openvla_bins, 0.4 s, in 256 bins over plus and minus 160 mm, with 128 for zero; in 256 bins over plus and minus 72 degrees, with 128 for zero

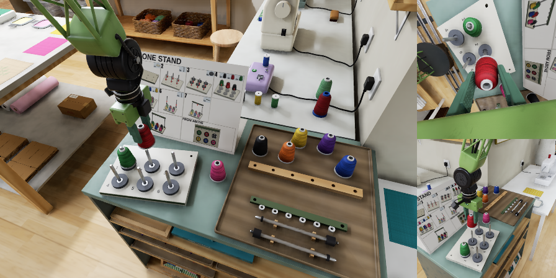R -188 -12 718, 6 68 73, 35 -70 62, 45. Camera 683, -6 -68 -73

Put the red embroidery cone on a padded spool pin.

124 140 140 128 128 128 86
